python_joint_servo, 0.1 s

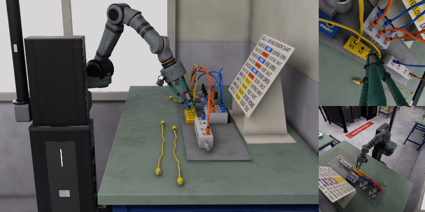R joints 70 51 19 111 14 30 -138, -80 -562 936, -8 -45 -89, -13 -88 46, 18. Torso joints 683. Base. Camera -1739 -400 1444, 96 -1 -29, -2 -100 -1
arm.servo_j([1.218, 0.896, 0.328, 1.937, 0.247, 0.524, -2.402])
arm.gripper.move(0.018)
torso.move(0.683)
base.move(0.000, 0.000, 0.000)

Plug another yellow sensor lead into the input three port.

arm.servo_j([1.215, 0.901, 0.345, 1.951, 0.273, 0.491, -2.416])
arm.gripper.move(0.000)
